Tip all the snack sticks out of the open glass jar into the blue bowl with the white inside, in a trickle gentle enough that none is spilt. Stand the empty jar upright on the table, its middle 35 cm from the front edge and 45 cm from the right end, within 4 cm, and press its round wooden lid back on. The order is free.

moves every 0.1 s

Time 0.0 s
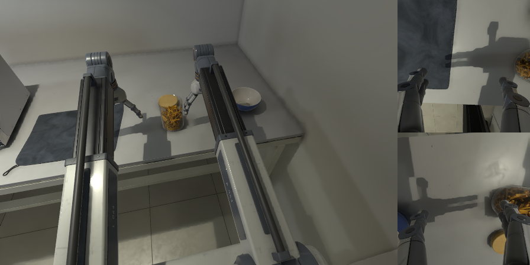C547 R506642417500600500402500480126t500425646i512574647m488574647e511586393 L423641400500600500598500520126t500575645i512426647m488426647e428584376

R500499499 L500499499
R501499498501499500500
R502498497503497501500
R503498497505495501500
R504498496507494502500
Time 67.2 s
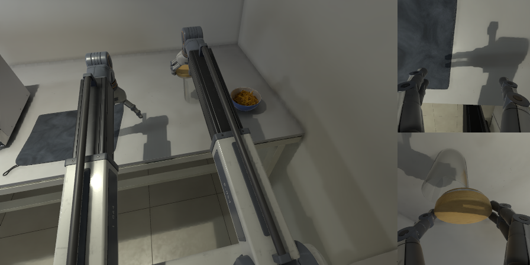C547 R488620459485582556403500475093t500444645i512554647m488554647e503576401 L423641400500600500598500520126t500575645i512426647m488426647e428584376

R514500502
R512500502
R509501502
R508502501
R507501500
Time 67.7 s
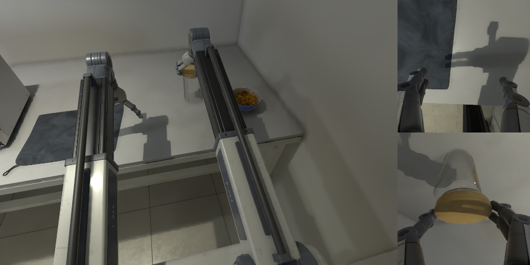C547 R494622461485582556403500475093t500444645i512554647m488554647e508577402 L423641400500600500598500520126t500575645i512426647m488426647e428584376

R506500500
R505500500
R503500500
hold
hold
R500498499
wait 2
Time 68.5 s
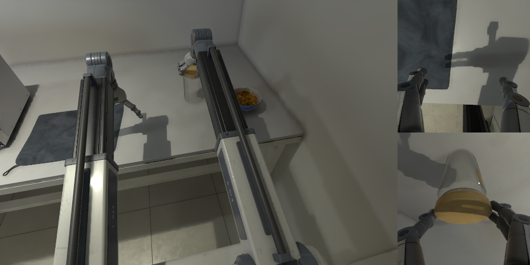C547 R496622461485582556403500475093t500444645i512554647m488554647e509578403 L423641400500600500598500520126t500575645i512426647m488426647e428584376

R501500498
R502502498
R502502499
R501501499
R500501499
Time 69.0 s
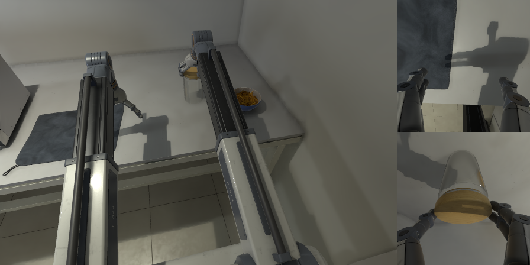C547 R496624461485582556403500475093t500444645i512554647m488554647e510579403 L423641400500600500598500520126t500575645i512426647m488426647e428584376

R500501498
R500501498
R500501499
R500501499
R500501499
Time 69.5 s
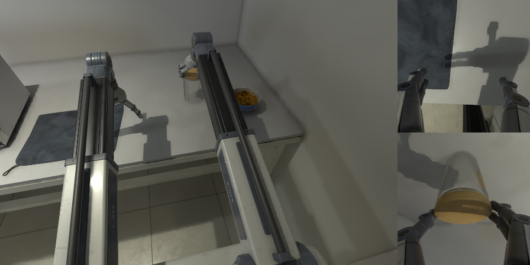C547 R496625461485582556403500475093t500444645i512554647m488554647e510580403 L423641400500600500598500520126t500575645i512426647m488426647e428584376

R500501499
R500501499
R500501499
hold
R501500498
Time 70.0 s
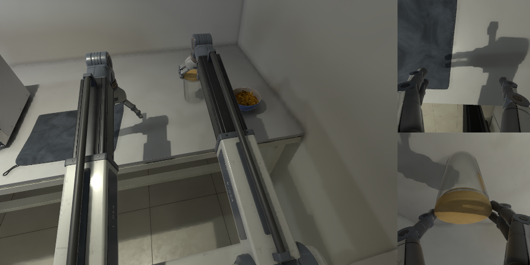C547 R496626461485582556403500475093t500444645i512554647m488554647e510582403 L423641400500600500598500520126t500575645i512426647m488426647e428584376

R501501498
R501501499
R500500500
R500500499
hold
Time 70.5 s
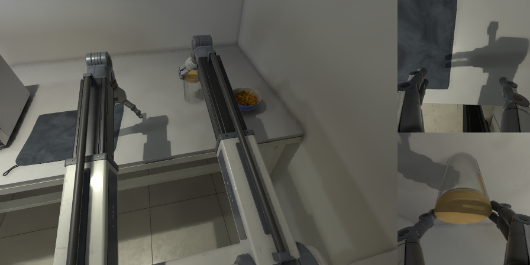C547 R496628461485582556403500475093t500444645i512554647m488554647e510583403 L423641400500600500598500520126t500575645i512426647m488426647e428584376

R501500499
R501500499
R500500499
R500501499
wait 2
R500502499t500523500i500482500m500481500
R501504499t500533497i500474499m500474499
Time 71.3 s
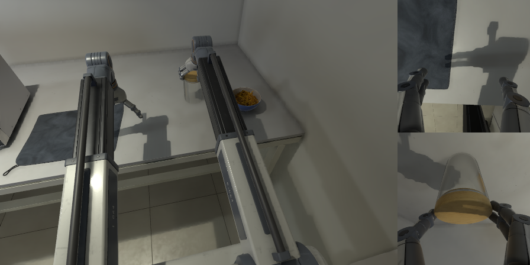C547 R496628461485581556403500475093t500444645i512554647m488554647e510583403 L423641400500600500598500520126t500575645i512426647m488426647e428585376

R501506499t500534497m500473499
R501508499t500535496i500472498m500472498
R500508499
R500508499
R500509499
hold
R500510499
hold
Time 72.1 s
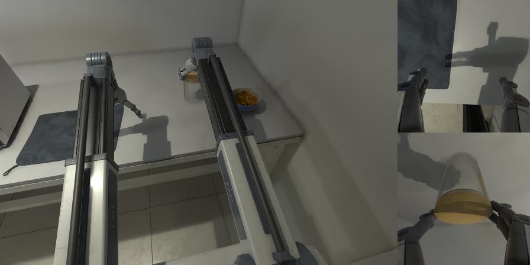C547 R496629461485581557403500475091t500445645i512553646m488553646e510584403 L423641400500600500598500520126t500575645i512426647m488426647e428585376

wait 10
R500502500499500500500
R500504500
R501503499
R501501499
R500499499
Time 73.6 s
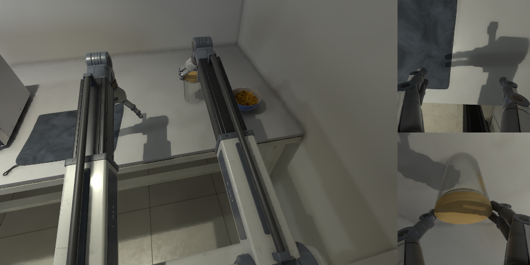C547 R496628461485581557403500475091t500445645i512553646m488553646e510584403 L423640400500600500598500520126t500575645i512426647m488426647e428584376

R500498499
R500497499
R500496499
R500496499500500500500
hold
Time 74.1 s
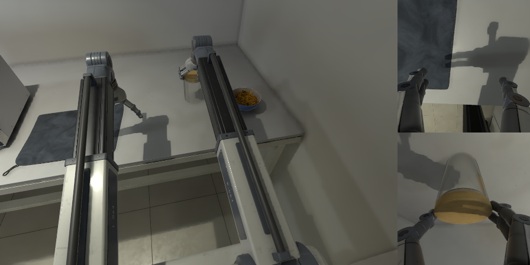C547 R496628461485582556403500475091t500445645i512553646m488553646e510583402 L423641400500600500598500520126t500575645i512426647m488426647e428584375

hold
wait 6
R500497498
R500495498
R500493498
R501493499
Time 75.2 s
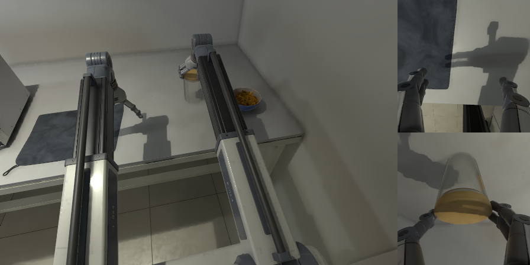C547 R496626461485582556403500475091t500445645i512553646m488553646e510581402 L423641400500600500598500520126t500575645i512426647m488426647e428584376

R501493499
R501493499
R500493499
R500493499
R500493499
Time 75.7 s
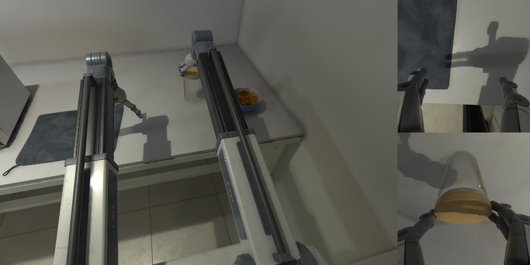C547 R496623461485582556403500475091t500445645i512553646m488553646e510579403 L423641400500600500598500520126t500575645i512426647m488426647e428584376

R500493499
hold
hold
R500500499
R500502499
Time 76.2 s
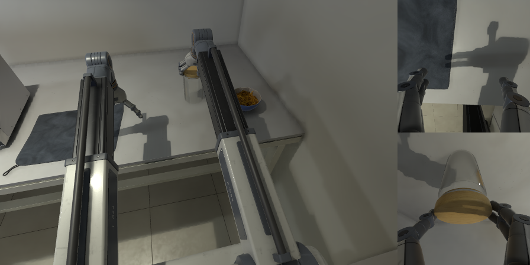C547 R496622461485582556403500475091t500445645i512553646m488553646e510578403 L423641400500600500598500520126t500575645i512426647m488426647e428584376

R500503499
R501504499
R501504499
R501504498
R500504498
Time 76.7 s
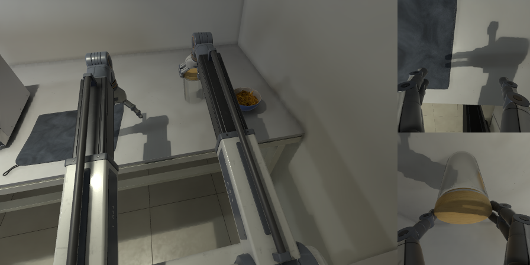C547 R496625461485582556403500475091t500445645i512553646m488553646e510580403 L423641400500600500598500520126t500575645i512426647m488426647e428584376

R500503499
R500503500
R501502500
R501501499
R500501499
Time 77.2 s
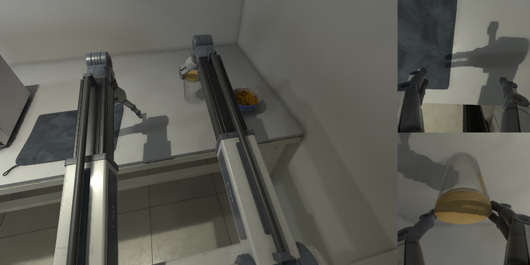C547 R496627461485582556403500475091t500445645i512553646m488553646e510582403 L423641400500600500598500520126t500575645i512426647m488426647e428584376

R500501499
R500500499
R501500499
hold
R500500499
hold
hold
R500501499
R500502499
R501503499
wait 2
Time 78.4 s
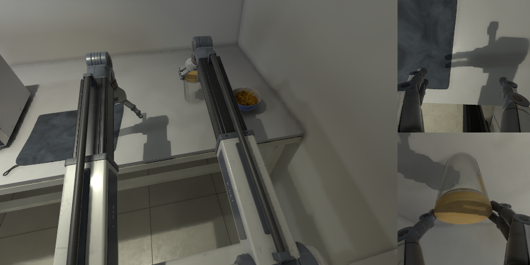C547 R496628461485581556403500475091t500445645i512553646m488553646e510583403 L423641400500600500598500520126t500575645i512426647m488426647e428585376

R500504499
hold
R500505499
R500505499
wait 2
R500506499
R500507498
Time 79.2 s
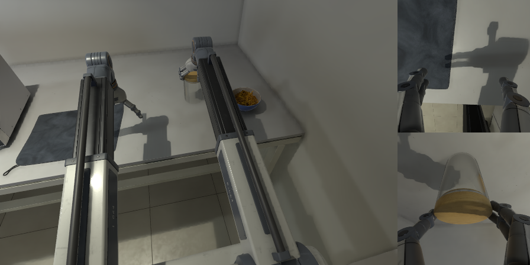C547 R496629461485581557403500475092t500445645i512553646m488553646e510584403 L423641400500600500598500520126t500575645i512426647m488426647e428585376

R500508498
R500508499
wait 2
R500510499
R500511500
R500512500
R500514500
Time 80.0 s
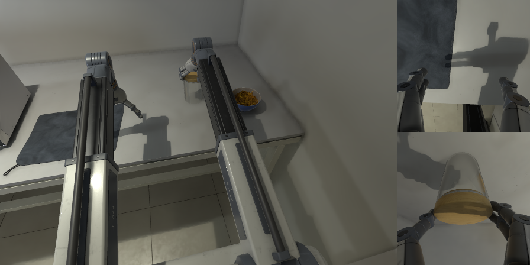C547 R496629462485581557403500475091t500444645i512553646m488553646e510584403 L423640400500600500598500520126t500575645i512426647m488426647e428585376

hold
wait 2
R500509499
R500508499
R500506499
R500505499
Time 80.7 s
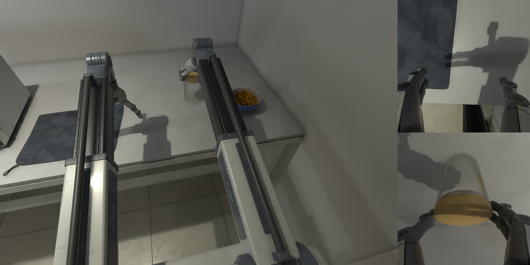C547 R496629461485581556403500475091t500444645i512553646m488553646e510585403 L423641400500600500598500520126t500575645i512426647m488426647e428585376

R500503499
R500502499
R500501499
hold
R500500499
R500499499
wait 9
R500498499
hold
hold
hold
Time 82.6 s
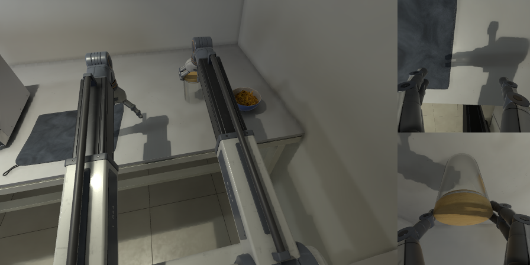C547 R496629461485582556403500475091t500444645i512553646m488553646e510584403 L423641400500600500598500520126t500575645i512426647m488426647e428584376

R500497499
hold
hold
R501496499
hold
hold
R500498498
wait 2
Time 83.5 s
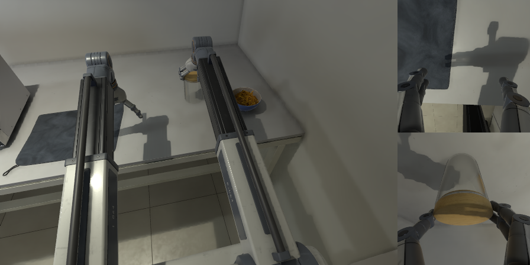C547 R496629461485582556403500475091t500445645i512552646m488553646e510583402 L423641400500600500598500520126t500575645i512426647m488426647e428584375

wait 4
R500499499
R500500499
R501501498
hold
R501502499
R501503499
hold
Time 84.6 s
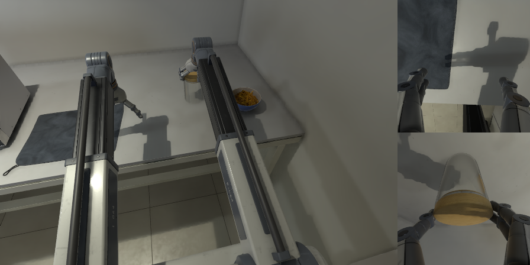C547 R496629461485581556403500475091t500445645i512552646m488553646e510584403 L423641400500600500598500520126t500575645i512426647m488426647e428585376

R501505499
hold
R501506499
R501507499
hold
R501507499
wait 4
R500506499
R500504499
R500503498
R500502498t500527499i500481500m500479500
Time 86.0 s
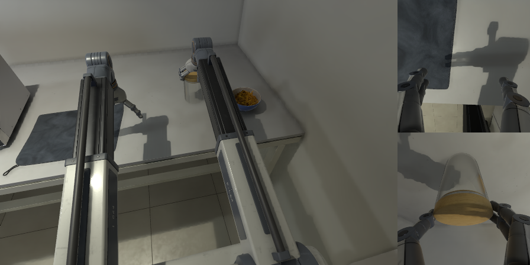C547 R496629461485581556403500475091t500445645i512552646m488553646e510584403 L423641400500600500598500520126t500575645i512426647m488426647e428585376

Rt500509501i500493501m500493501
Rt500499500i500501500m500501500
Rt500498500i500502500m500502500
Rt500497500i500503500m500503500
Rt500497500i500504500m500504500
Rt500490500i500511500m500511500
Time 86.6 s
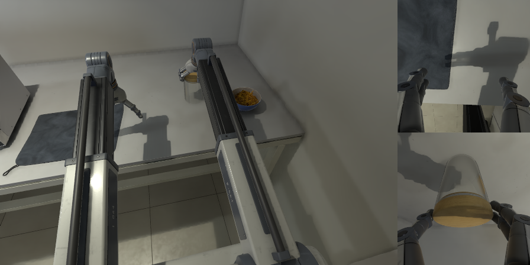C547 R496630461485582556403500475099t500440645i512556646m488557646e510585402 L423641400500600500598500520126t500575645i512426647m488426647e428584376

Rt500485500i500515500m500515500
Rt500489500i500513500
hold
hold
hold
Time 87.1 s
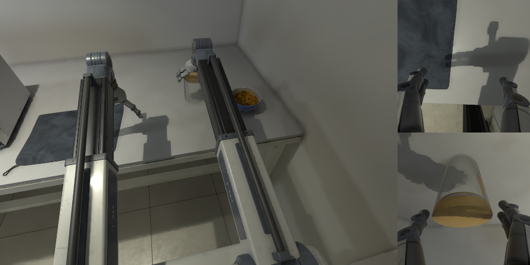C547 R496630461485582556403500475126t500427645i512571646m488572646e510585402 L423641400500600500598500520126t500575645i512426647m488426647e428584376

hold
hold
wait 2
R501497495t500498500i500503500m500502500
R503495490
R504493486i500502500
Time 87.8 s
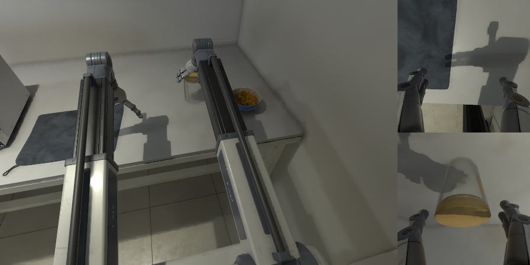C547 R497629458485582556403500475126t500425645i512574646m488574646e510584400 L423641400500600500598500520126t500575645i512426647m488426647e428584376

R505492483
R505491480
R506491478
R506492476
R507494474
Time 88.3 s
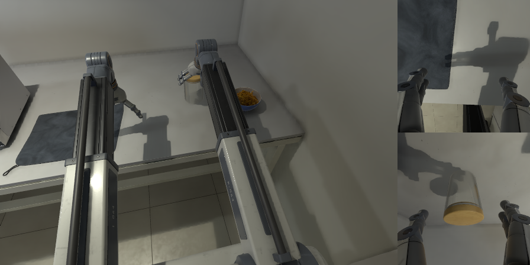C547 R500625447485582556403500475126t500425645i512574646m488574646e513581390 L423641400500600500598500520126t500575645i512426647m488426647e428584376

R507494473
R507495472
R507496472
R507496472
R507497473
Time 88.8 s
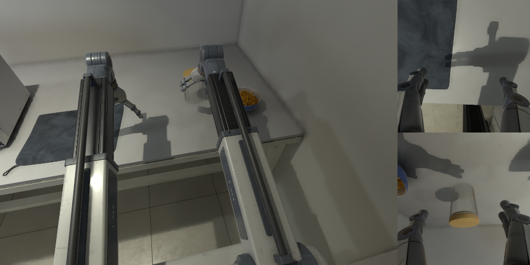C547 R503624433485581556403500475126t500425645i512574646m488574646e516580376 L423641400500600500598500520126t500575645i512426647m488426647e428584376

R508498474
R507498476
R506498479
R505498482
R504498486
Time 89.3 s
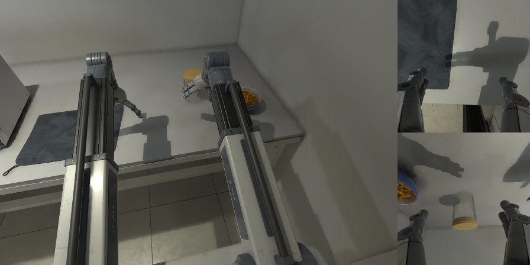C547 R506623422485582556403500475126t500425645i512574646m488574646e519581365 L423641400500600500598500520126t500575645i512426647m488426647e428584376

R502498491
hold
hold
hold
hold
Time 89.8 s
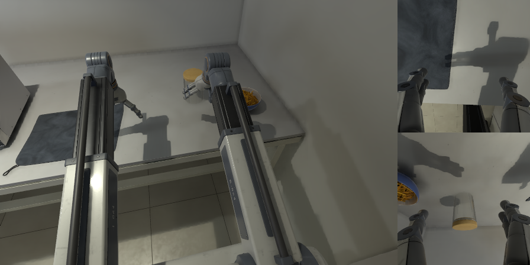C547 R506623421485582556403500475126t500425645i512574646m488574646e520581363 L423641400500600500598500520126t500575645i512426647m488426647e428584376

hold
hold
hold
hold
hold
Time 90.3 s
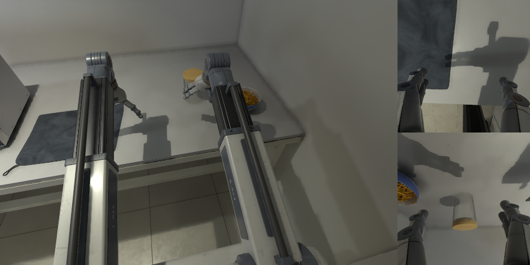C547 R506623421485582556403500475126t500425645i512574646m488574646e520581363 L423641400500600500598500520126t500575645i512426647m488426647e428584376

done
